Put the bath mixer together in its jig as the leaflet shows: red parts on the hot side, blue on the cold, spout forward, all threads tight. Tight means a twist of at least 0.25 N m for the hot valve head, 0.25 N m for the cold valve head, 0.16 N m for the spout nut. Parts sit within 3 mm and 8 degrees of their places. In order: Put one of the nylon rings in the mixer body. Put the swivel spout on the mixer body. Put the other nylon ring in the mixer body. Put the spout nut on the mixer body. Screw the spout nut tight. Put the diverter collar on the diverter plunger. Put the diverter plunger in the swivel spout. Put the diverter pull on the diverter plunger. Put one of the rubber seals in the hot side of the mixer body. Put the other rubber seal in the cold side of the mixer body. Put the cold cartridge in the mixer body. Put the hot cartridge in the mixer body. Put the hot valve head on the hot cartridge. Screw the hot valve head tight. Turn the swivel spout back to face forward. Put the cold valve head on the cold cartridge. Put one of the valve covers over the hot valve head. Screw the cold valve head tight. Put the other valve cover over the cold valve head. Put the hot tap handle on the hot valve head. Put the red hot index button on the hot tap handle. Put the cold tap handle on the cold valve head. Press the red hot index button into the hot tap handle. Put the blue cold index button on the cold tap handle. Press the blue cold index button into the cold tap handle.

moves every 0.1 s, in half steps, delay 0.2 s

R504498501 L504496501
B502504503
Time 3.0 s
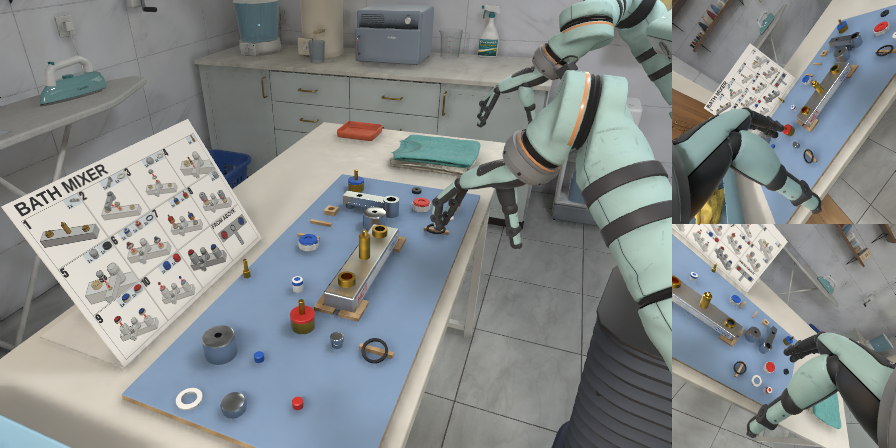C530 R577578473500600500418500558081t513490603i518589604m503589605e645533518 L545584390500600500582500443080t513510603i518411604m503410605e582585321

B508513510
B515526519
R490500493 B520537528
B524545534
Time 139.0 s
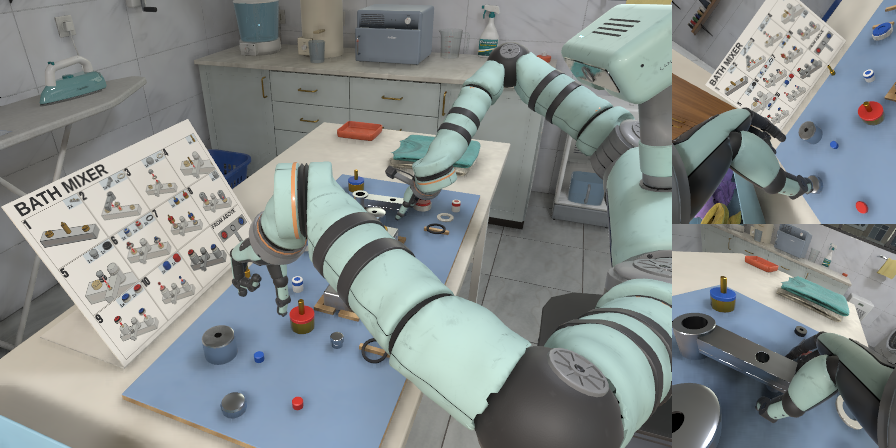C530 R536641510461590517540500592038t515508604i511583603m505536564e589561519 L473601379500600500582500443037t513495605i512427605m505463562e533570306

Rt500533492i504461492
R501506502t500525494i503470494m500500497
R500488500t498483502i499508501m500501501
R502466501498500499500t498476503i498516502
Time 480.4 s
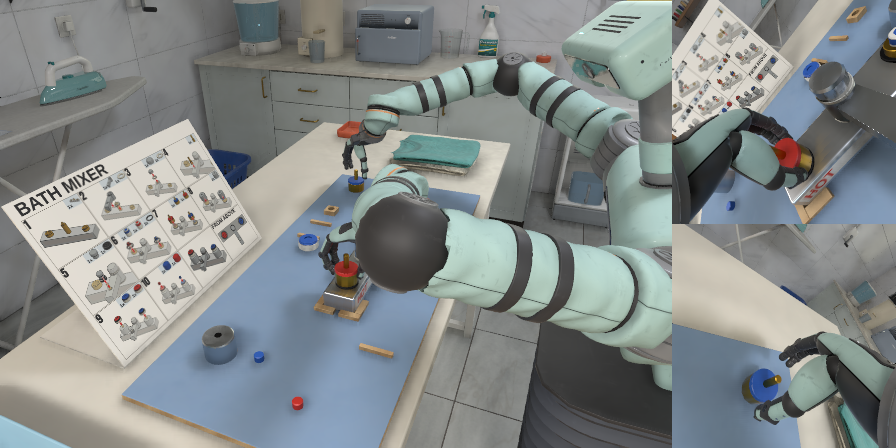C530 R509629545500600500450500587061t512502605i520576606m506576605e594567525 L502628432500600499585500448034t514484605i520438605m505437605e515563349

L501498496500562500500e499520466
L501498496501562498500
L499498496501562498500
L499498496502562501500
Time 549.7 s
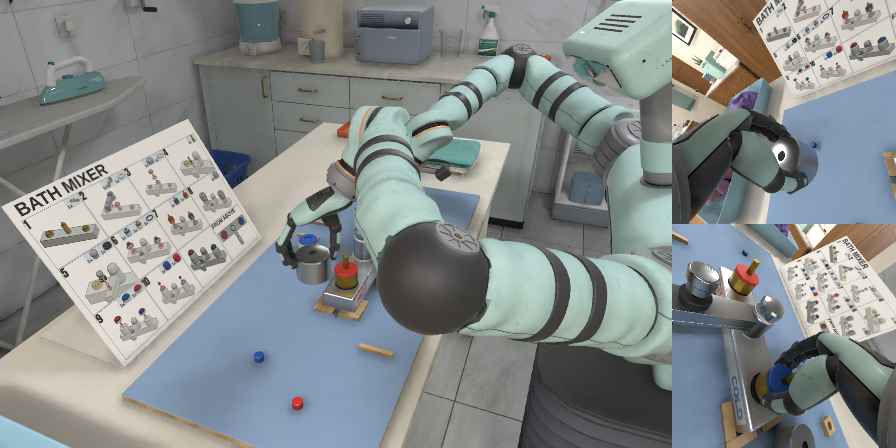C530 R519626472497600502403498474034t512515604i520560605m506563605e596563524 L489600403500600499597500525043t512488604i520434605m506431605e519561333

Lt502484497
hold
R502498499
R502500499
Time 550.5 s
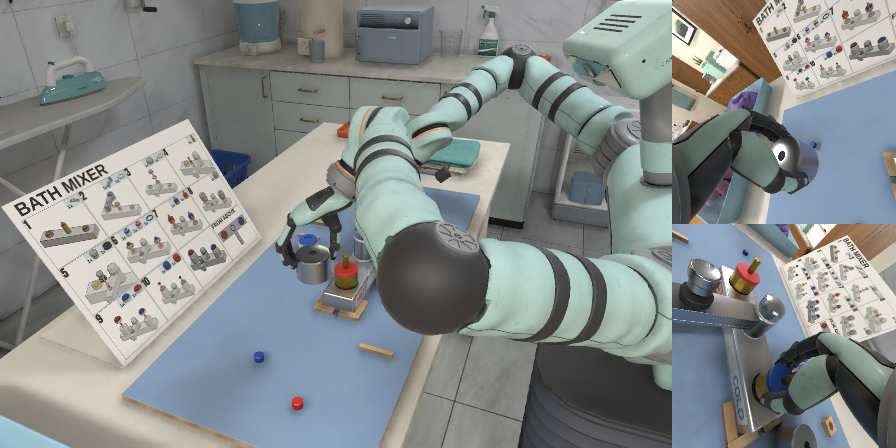C530 R519626472497600502403498474034t513515605i520560605m506563605e596563524 L489601403500600499597500525043t512488604i520434605m506431605e519561333

Rt501508499i500495499m500496499
Rt499500500i499500500m500499500
R503498503499496498500t500499500i500501500m500501500
R504500507495494494500t500499500i500502500m500502500
R503500505495496496500t500498500i500502500m500502500
R503498503498498499500t500497500i499502500m500502500
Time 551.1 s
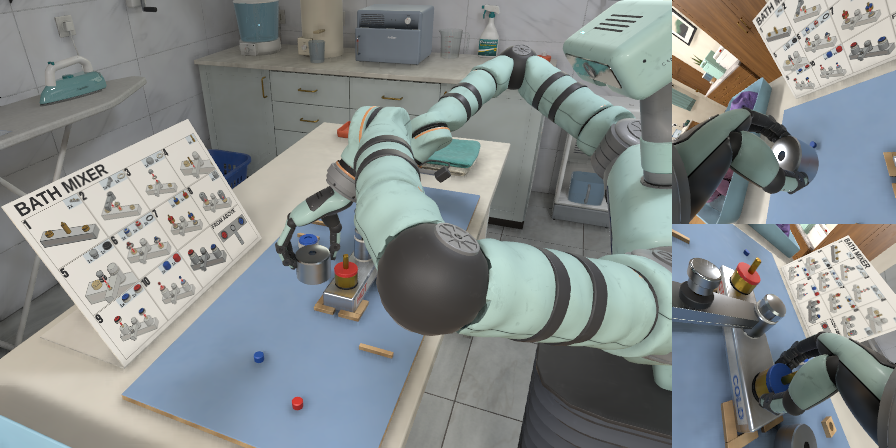C530 R519627472499600501404499472038t513513605i520563606m506565605e596564525 L489601403500600499597500525043t512488604i520434605m506431605e519562333

Rt500495500i499507500m500506500
Ri500508499 Lt502484498
R502496499t499502500i500502499m499500500
Rt499506500i500496500m500495500
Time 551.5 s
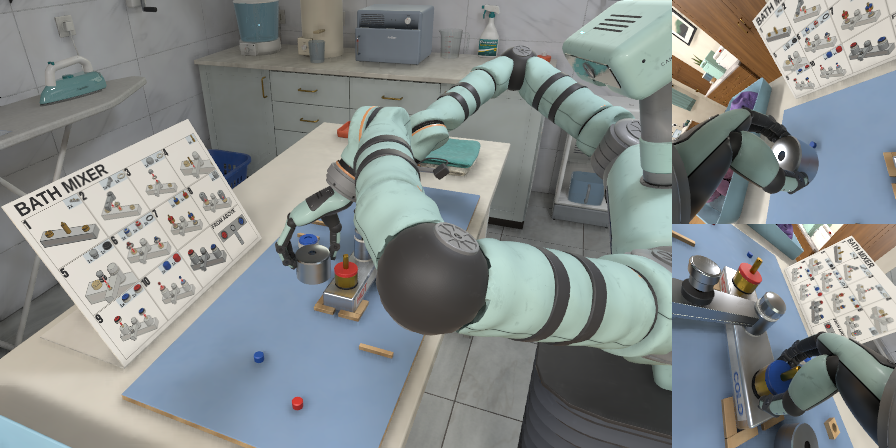C530 R519627473500600500404500471044t513511605i520567606m506568605e597564525 L489601403500600499597500525043t512488604i520434605m506431605e519561333

Rm500495500
Rt500505500i500495500m500495500
Rt500504500i500495500m500495500
Rt500501500i500498500m500501500
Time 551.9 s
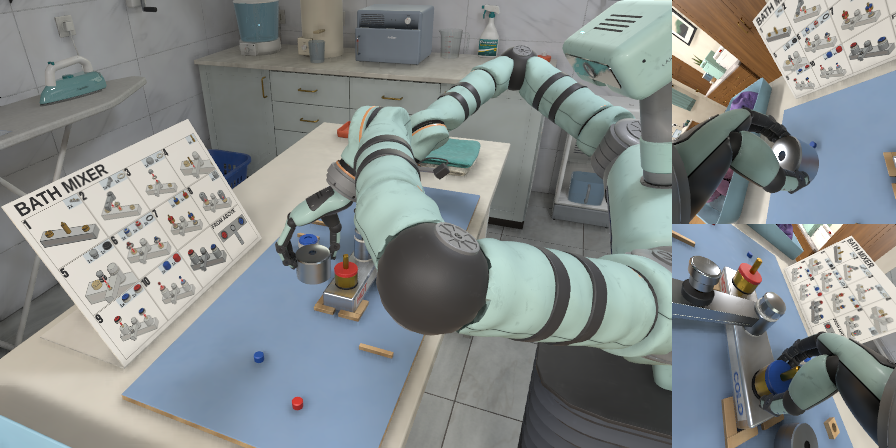C530 R519627473500600500404500471039t512515605i520566605m505566605e597564525 L489601403500600499597500525043t513488604i521434605m506431605e519561333

Rt501506499i500497500m500497499
Rt501514497i500494499m500494498
hold
Rt501513497i499493499m500492498
Ri499493499
R502498499
R502500499
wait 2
R502498499500526500500t501516497i499492499m500491499
R502498499500552500500t502518496i499491499m499490498
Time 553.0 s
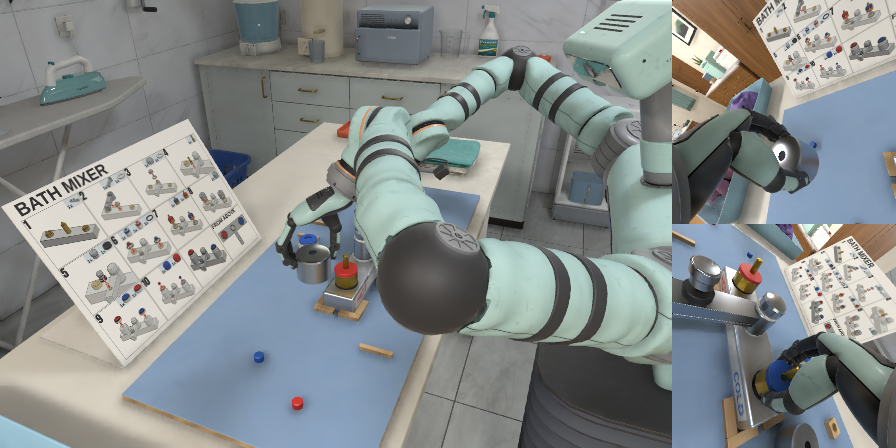C530 R519627473500600500404500471035t513517604i520564605m506565605e597564525 L489600403500600499597500525043t513488604i521434605m506431605e519561333

R502498499500560500500t502519496
R502498499500560500500i499490498
R502500499500560500500
R502500499502562501500e461480462
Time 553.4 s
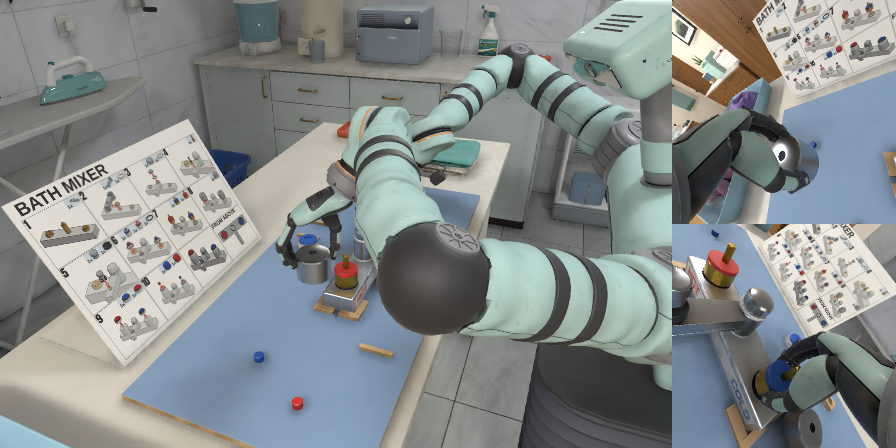C530 R519627472500600500400500502035t512517604i520564605m505564605e594562523 L489601403500600499597500525043t513488604i521434605m506431605e519561333

R502498499502562501500
R500498500501560498500
R502498501501560498500
R502498501502562501500
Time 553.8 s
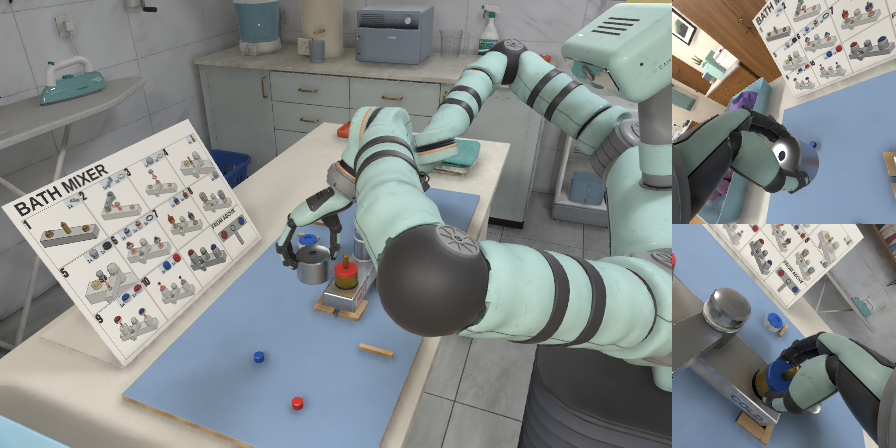C530 R519627472499600500411499547034t512517604i521564605m505564605e587558515 L489601403500600499597500525043t513488604i521434605m506431605e519562333

R502498501502560501500
R502498501500560500500
R502498501500560500500
R502498501500560500500
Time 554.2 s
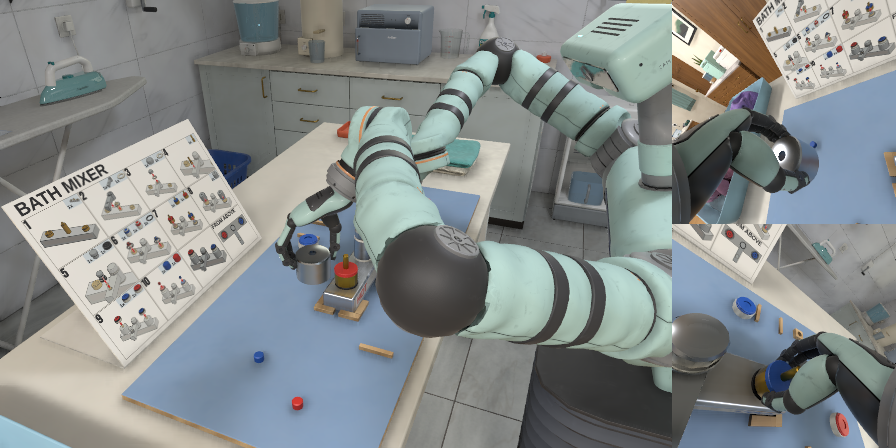C530 R518627472500600500442500581034t512517604i521563605m504564605e579556506 L489601403500600499597500525043t513488604i521434605m506431605e519562333

R502498501500560500500
R502498501502558501500
R502498501502558501500 Lt500484498
R502500501500560500500
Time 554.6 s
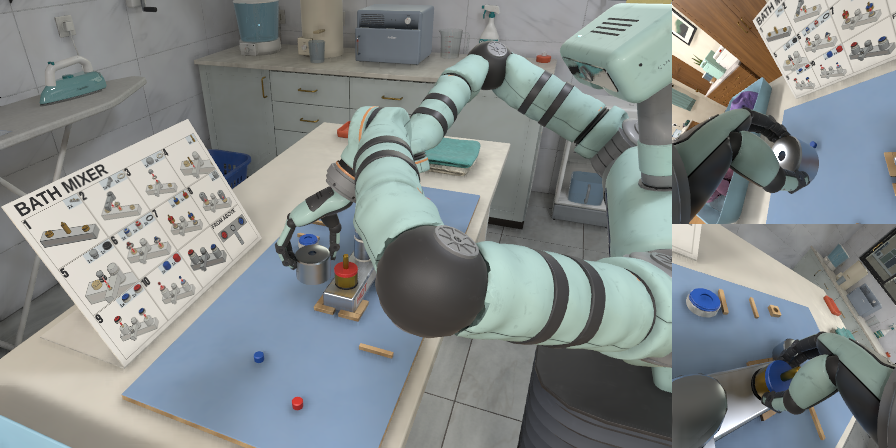C530 R518627472500600500485500599034t512517604i521563605m504564605e573556497 L489601403500600499597500525043t513488604i521434605m506431605e519562333

R501500502500560500500
R503498503500560500500
R504498501500558500500
R504500501500558500500 L504496501
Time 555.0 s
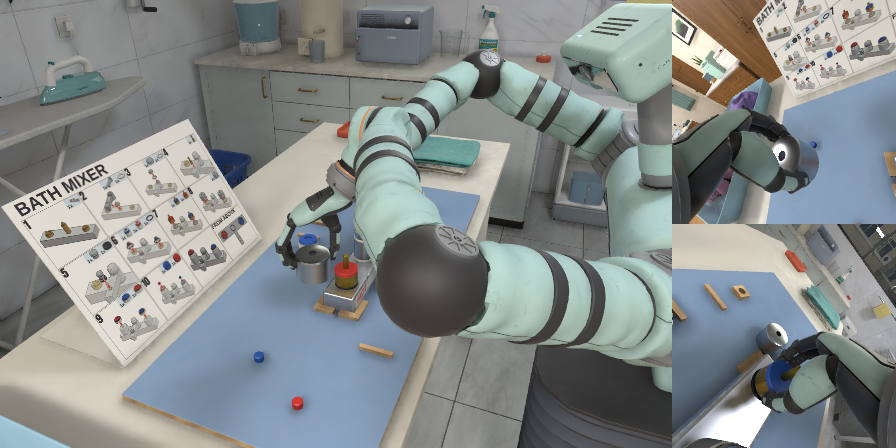C530 R518627473500600500531500595034t512517604i521563605m504564605e568559490 L489601403500600499597500525043t513488605i520434605m506431605e519562333

R504498501500560500500
R504498501500556500500
R504498501500534500500
Rt503519495i497490498m501491497
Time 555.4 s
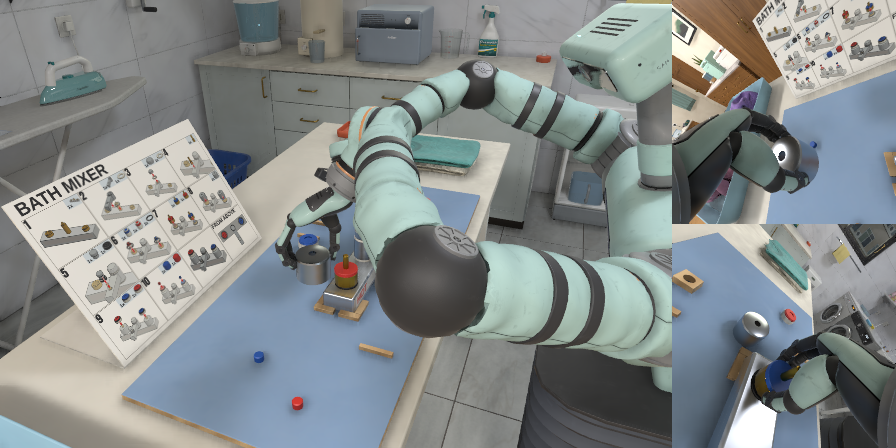C530 R518627473501600500570500571034t512517604i521563605m504564605e565562487 L489601403500600499597500525043t513488605i520434605m506431605e519562333

hold
hold
R504498501502526501500
R502500501502552501500e490532499
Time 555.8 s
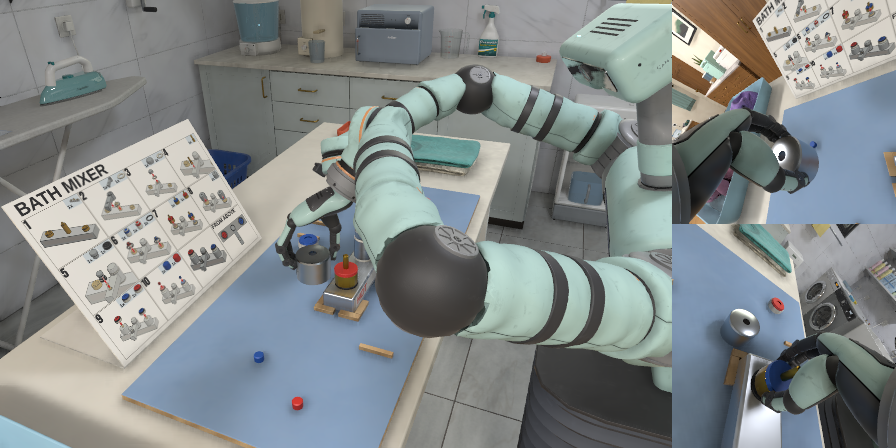C530 R518627473501600500580499560034t513517604i520563605m505564605e564564486 L489601403500600499597500525043t513488605i520434605m506431605e519562333

R502500501500560500500
R504500501499560502500
R504500501499560502500
R504500501500560500500
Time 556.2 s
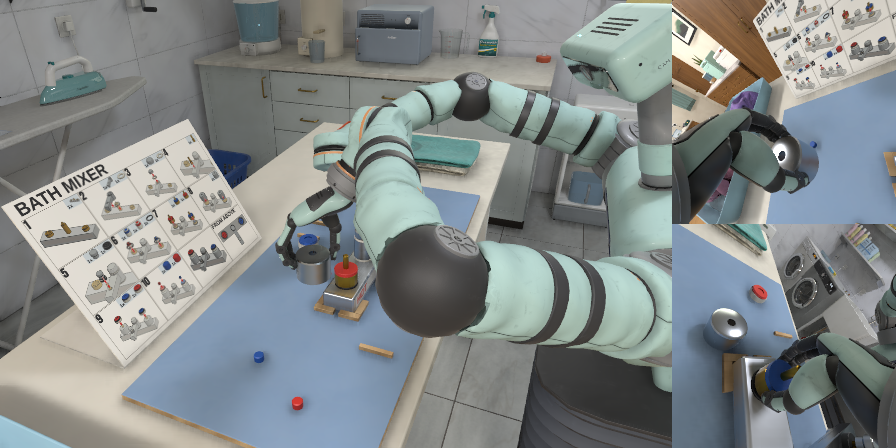C530 R518627473501600500595499532034t513517604i520564605m505564605e563568487 L489601403500600499597500525043t513488605i520434605m506431605e519562333

R504500501500560500500
R506500502498560499500
R506500502498560499500
R504500501500560500500
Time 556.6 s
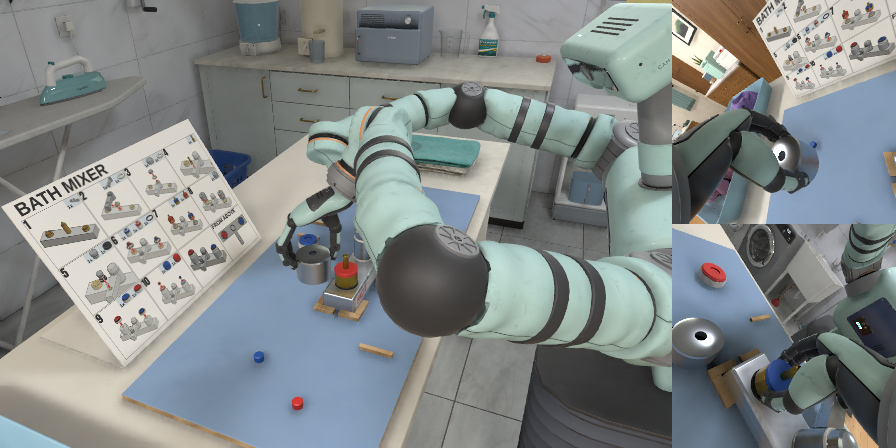C530 R518627473500600501599500487034t513517604i520564605m505564605e563574492 L489601403500600499597500525043t513488605i520434605m506431605e519562333

R504500501500560500500
R504500499499560502500e522548544
R504500499499560502500
R506500500498560499500t500519495m501492498
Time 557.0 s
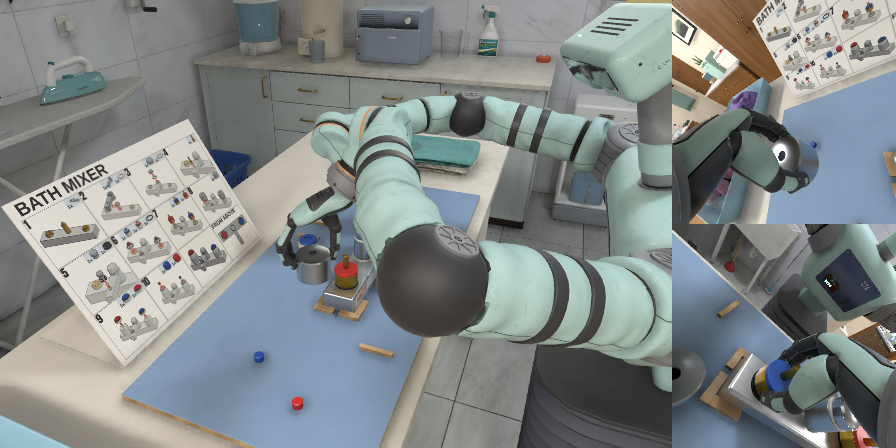C530 R518627473501600500583499444034t513517604i520564605m505564605e567581501 L489601403500600499597500525043t513488605i520434605m506431605e519562333

R504500499498562499500
R504500499499562502500
R504498499499560502500
R504498501500560500500
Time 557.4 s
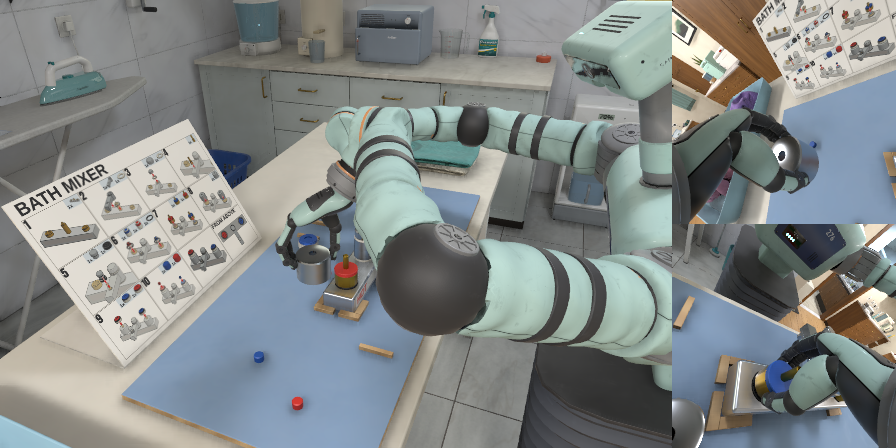C530 R519627473501600500549500413034t512516604i520563605m505563605e573591512 L489601403500600499597500525043t513488605i521434605m506431605e519562333

R504498501500560500500t504520496i498491499
R504498499499560502500
R504498499499560502500
R502500499498562501500e532536518
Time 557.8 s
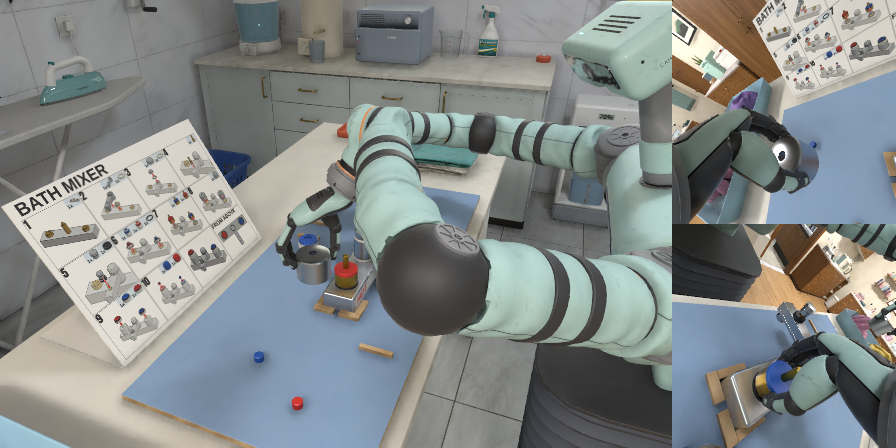C530 R519627473501600500499500400034t511516604i520563605m505564605e584600521 L489601403500600499597500525043t513488605i521434605m506431605e519562333

R502500499499562502500
R504500499499556502500
R504500499500534500500
R502500499500510500500
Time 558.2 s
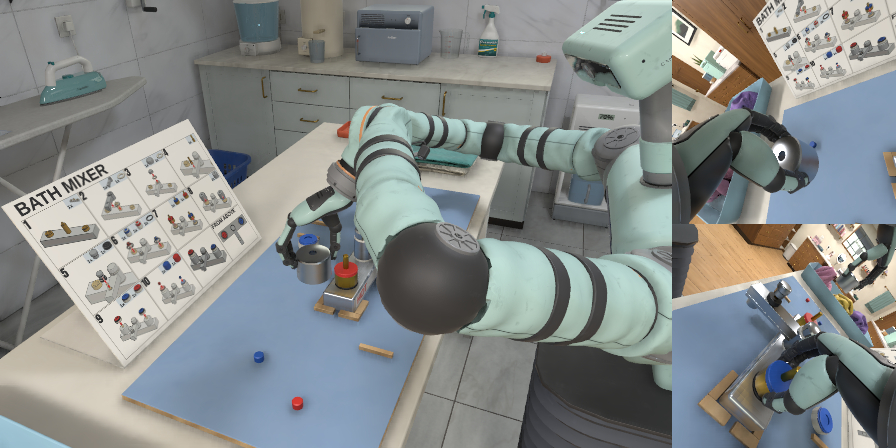C530 R519627473500600500459500409034t511517604i520564605m505564605e589605524 L489600403500600499597500525043t513488605i521434605m506431605e519561333

Rt505519495i498490498
hold
Rt504515497i498492499m500493499
Rt501505500i499497500m500498500 Li498507499
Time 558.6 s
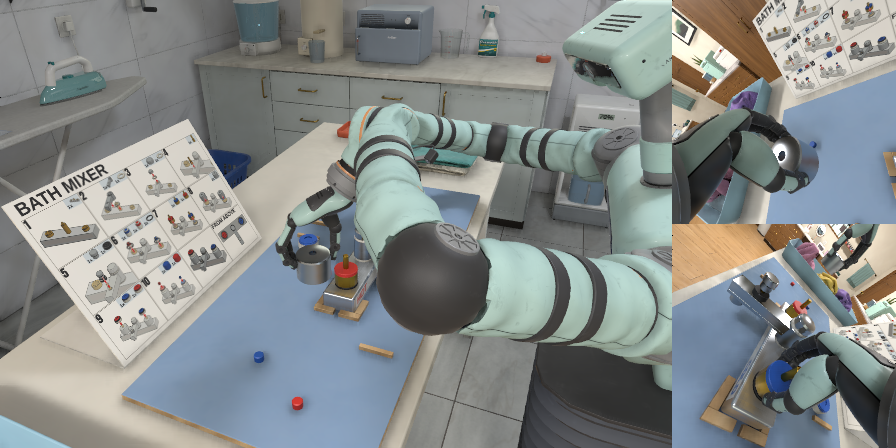C530 R519627473500600499445500416035t511517604i520564605m506564605e591606525 L489601403500600499597500525043t513488605i521434605m506431605e519561333

Rt499500500i500501500m500501500
Rt499499500i500501500m500501500
Rt500498500i500502500m500502500
R502498501t500498500i500502500m500502500
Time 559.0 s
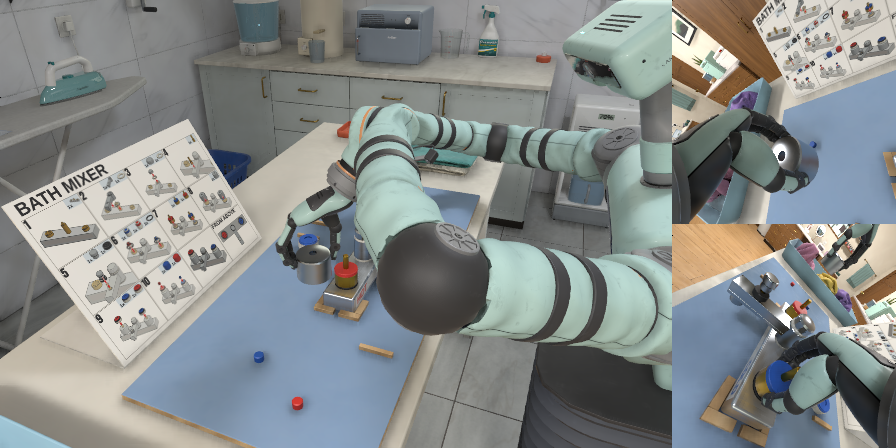C530 R519627473500600499445499416037t511515605i520565606m505565605e591606525 L489601403500600499597500525043t513488605i520434605m505431605e519561333

Rt500493500i500505500m500506500
Rt501494500i500505500
Ri500503500m500502500
hold
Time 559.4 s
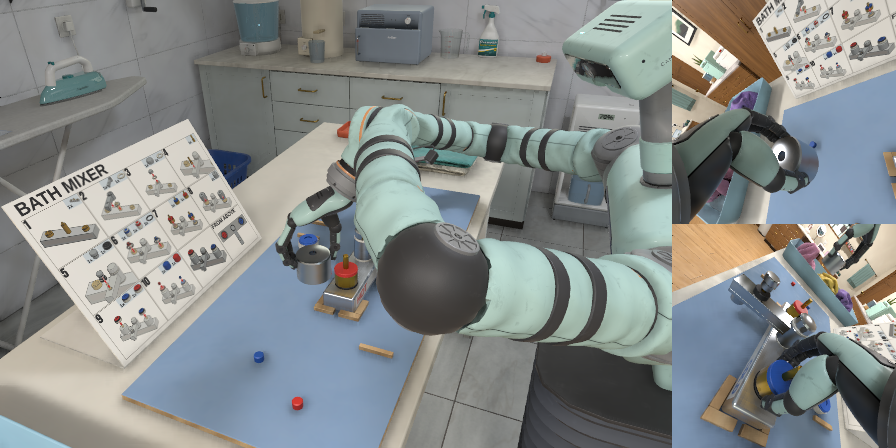C530 R519628473500600499446500416043t511512605i520568606m505569605e591606526 L489601403500600499597500525043t513488605i520434605m505431605e519561333

Rt501499500
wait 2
R502496501500460500500
R502496501500418500500
R501496498500404500500
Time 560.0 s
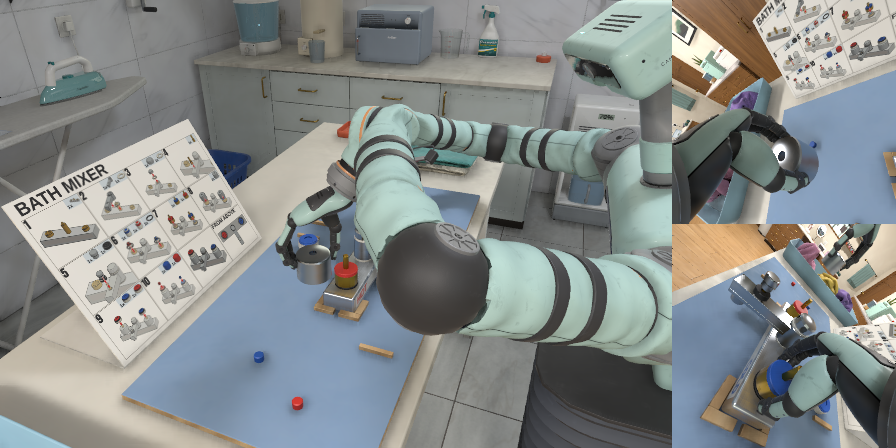C530 R519628473500600500450500414050t512508605i520571606m505571605e591606526 L489600403500600499597500525043t513488605i520434605m505431605e519561333

R501496498500404500500
R501496498500402500500
R502496499502402501500
R502496499501404502500
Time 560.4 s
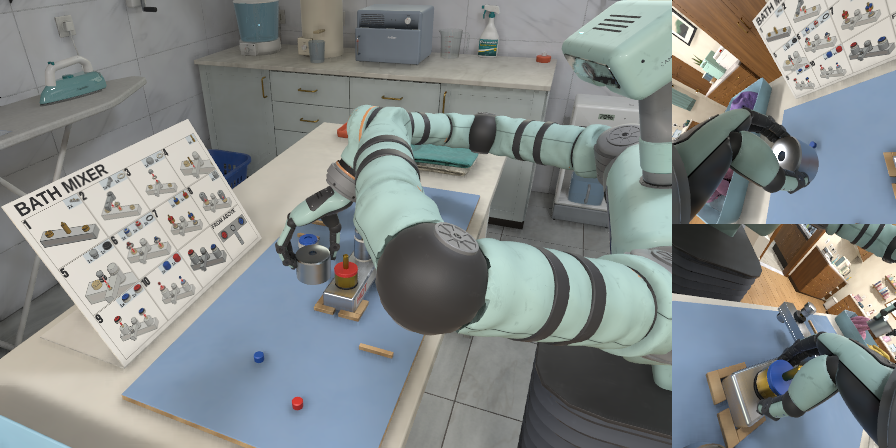C530 R519628473501600499529499404050t512508605i520571606m505571605e577594516 L489601403500600499597500525043t513488605i519434605m505431605e519561333

R502496499502404501500
R503496497502404501500
R503496497502404501500
R502496499504402501500
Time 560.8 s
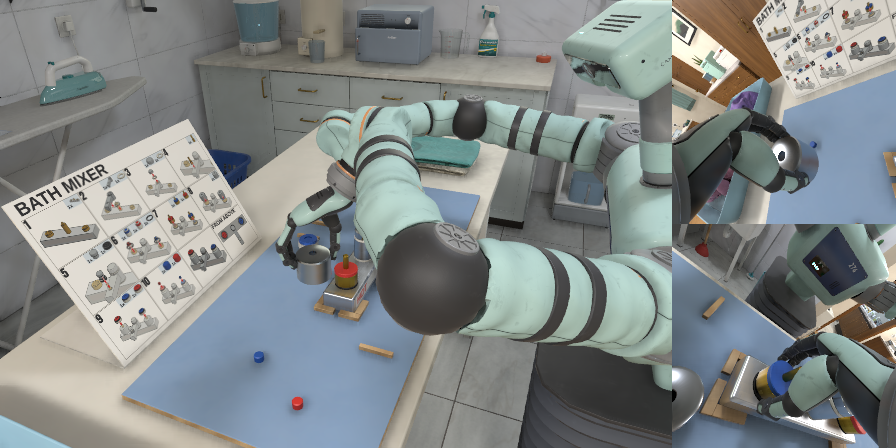C530 R519628473501600499581499441050t512508605i520571606m505571605e569584505 L489601403500600499597500525043t513488605i519434605m505431605e519561333

R502494499504402501500
R504496501502402501500
R506498502502402501500
R504498501502402501500
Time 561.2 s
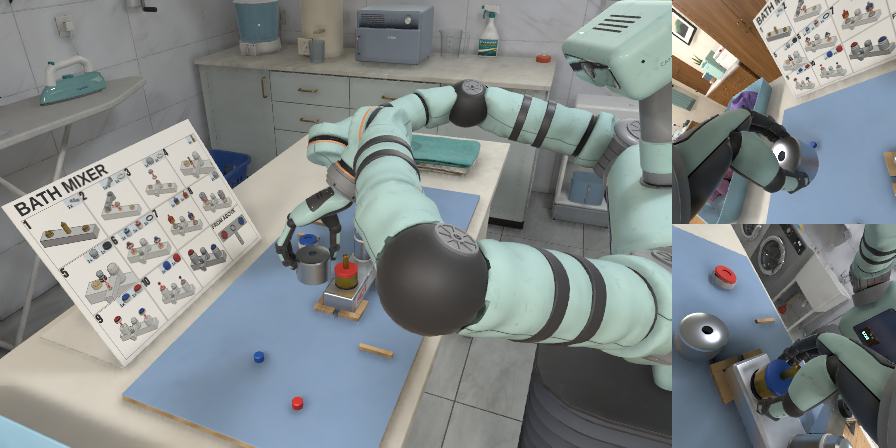C530 R518627473500600499599500511050t512508605i520571606m505571605e563572490 L489601403500600499597500525043t513488605i519434605m505431605e519561333

R504496501502404501500e510472501
R504496501500404500500
R502496501499404502500 Lt499484497m500508499
R504496499499406502500
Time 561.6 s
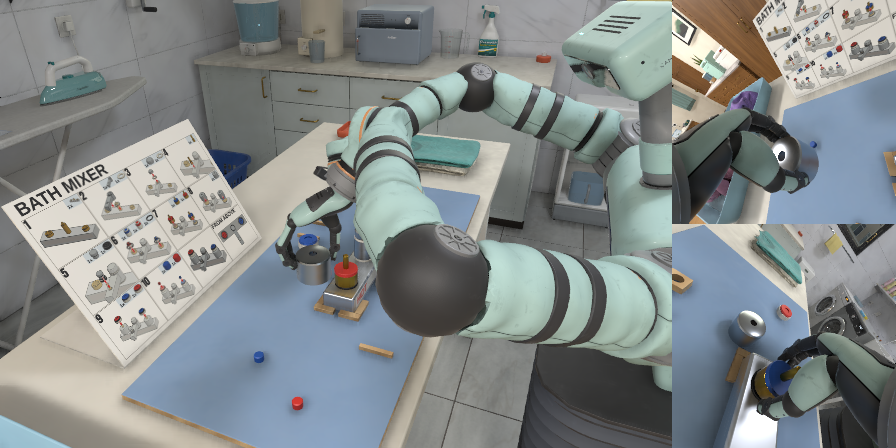C530 R518627473501600500565499576050t512508605i520571606m505571605e565563487 L489601403500600499597500525043t513488605i519434605m505431605e519562333

R504498499500406500500
R504498501500404500500e530492548
R504496501500404500500
R504498501500406500500 Lt502484497m500509498
